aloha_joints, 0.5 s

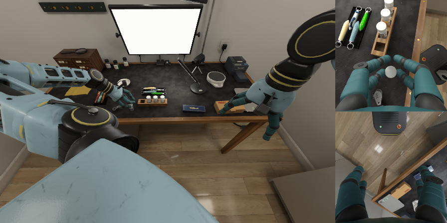R joints 111 14 -88 91 110 -97 -11, 411 16 276, 0 0 -100, 0 100 0, 112, tips 19 -66 131, 19 66 131, -19 66 131, -19 -66 131. L joints 56 126 -93 109 143 -41 7, 285 524 73, 47 -30 -83, -54 -84 0, 4, tips 19 12 129, 19 -8 127, -19 -20 131, -19 19 131. Torso joints 625. Camera 107 55 558, 45 43 -79, 69 -72 0
[0.974, 2.201, -1.625, 1.910, 2.499, -0.713, 0.119, 0.04, 0.019, 0.012, 0.129, 0.019, -0.008, 0.127, -0.019, -0.020, 0.131, -0.019, 0.019, 0.131, 1.935, 0.245, -1.530, 1.588, 1.928, -1.690, -0.199, 1.00, 0.019, -0.066, 0.131, 0.019, 0.066, 0.131, -0.019, 0.066, 0.131, -0.019, -0.066, 0.131, 0.625]

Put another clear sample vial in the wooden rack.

[0.881, 2.209, -1.303, 1.911, 2.464, -0.847, 0.359, 0.17, 0.019, 0.018, 0.131, 0.019, -0.018, 0.131, -0.019, -0.016, 0.131, -0.019, 0.018, 0.131, 1.934, 0.242, -1.531, 1.583, 1.928, -1.690, -0.202, 1.00, 0.019, -0.066, 0.131, 0.019, 0.066, 0.131, -0.019, 0.066, 0.131, -0.019, -0.066, 0.131, 0.625]
